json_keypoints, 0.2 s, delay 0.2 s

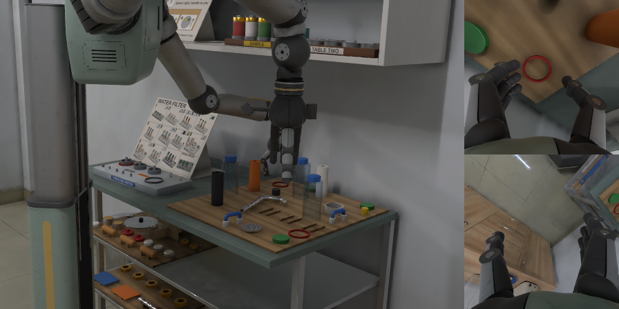R 468 -301 321, 0 0 -100, 0 100 0, 126, tips 0 -75 145, 23 74 147, 0 74 147, -23 74 147. L 492 607 58, -1 0 -100, -100 2 1, 69, tips 0 44 145, 23 -43 147, 0 -43 147, -23 -42 146. Base. Camera 409 -1433 614, -4 97 -23, 100 5 2
{"right": {"points": [468.5, -300.7, 440.8, 468.2, -374.0, 320.9, 468.2, -227.9, 320.6], "thumb": [0.0, -75.3, 145.1], "index": [23.0, 73.7, 146.7], "middle": [0.0, 73.7, 146.7], "ring": [-23.0, 73.7, 146.7]}, "left": {"points": [492.9, 608.0, 177.7, 447.5, 608.4, 57.9, 537.0, 606.5, 57.4], "thumb": [0.0, 44.4, 145.0], "index": [23.0, -42.9, 146.6], "middle": [0.0, -42.7, 146.9], "ring": [-23.0, -42.3, 146.3]}, "base": [0.0, 0.0, 0.000]}

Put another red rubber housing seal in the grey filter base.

{"right": {"points": [468.2, -300.8, 440.9, 467.8, -374.0, 321.1, 467.9, -227.9, 320.8], "index": [23.0, 73.6, 146.8], "middle": [0.0, 73.6, 146.8], "ring": [-23.0, 73.6, 146.8]}, "left": {"points": [499.7, 607.7, 167.6, 455.9, 607.2, 47.1, 546.3, 606.4, 48.1], "thumb": [0.0, 45.1, 145.0], "index": [23.0, -42.5, 146.6], "middle": [0.0, -43.1, 146.9], "ring": [-23.0, -42.6, 146.3]}, "base": [0.1, 0.1, 0.000]}
